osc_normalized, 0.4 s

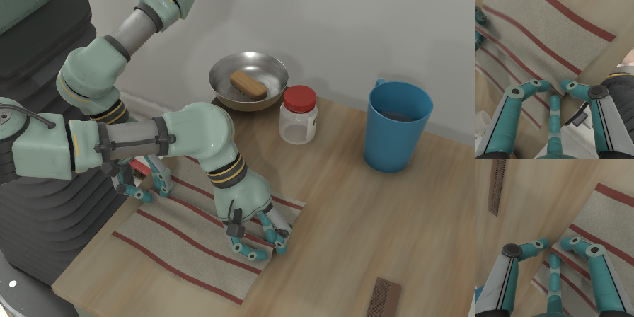R 719 -109 18, 49 -3 -87, -87 3 -49, 23, tips 0 -20 147, 17 10 147, -16 9 147. L 485 -101 22, 44 -3 -90, -48 -85 -21, 21, tips 0 20 146, 15 -9 146, -16 -9 146. Camera 922 -551 759, -34 58 -74, 87 48 -2

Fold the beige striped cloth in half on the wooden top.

[0.000, 0.000, 0.000, 0.000, 0.000, 0.000, 0.58, 0.000, 0.000, 0.000, 0.000, 0.000, 0.000, -0.006, 0.006, -0.004, 0.021, 0.019, 0.016, 0.000, 0.000, 0.000, 0.50, 0.000, 0.012, -0.001, 0.011, -0.005, 0.002, -0.008, -0.007, 0.001]
